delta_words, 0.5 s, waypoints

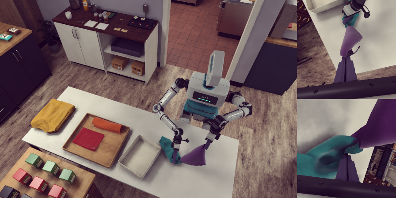R 208 1681 704, -14 72 -68, -14 -70 -70, 2. L 398 1324 659, -14 97 -20, 58 24 78, 2. Base. Camera 1721, 0 77 64, 100 1 0

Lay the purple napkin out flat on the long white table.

R up 1 open 15 L right 0 tipaway 0 close 1 B500500500
